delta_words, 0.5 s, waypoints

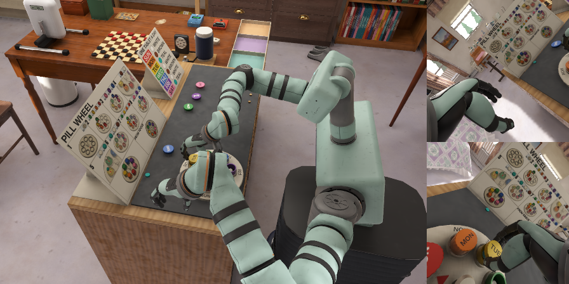R -57 816 720, 0 100 0, -96 0 29, 33, tips 13 17 104, 17 62 105, 3 62 105. L -89 672 444, 1 100 0, 96 0 -29, 45, tips 13 -11 105, 18 -69 106, 3 -68 105. Camera 881, 1 72 70, 100 -1 0

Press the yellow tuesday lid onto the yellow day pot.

R left 1 down 15 close 15t500509498i500495499m500495499 L right 0 tipaway 0 open 1t500501500i500500500m500500501
